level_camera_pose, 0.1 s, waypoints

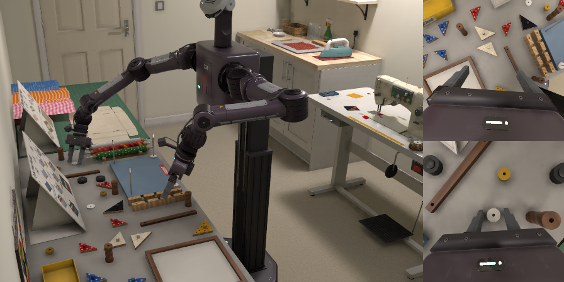R -630 981 1946, -17 89 -42, -93 0 37, 46. L -135 783 1372, -42 91 5, 13 0 99, 110. Base. Camera 997, 1 41 91, 100 -1 0
R342745736483589458407500537046 L466696593458591505513500599110 B500500500

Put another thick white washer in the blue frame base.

R342745737483589458407500537000
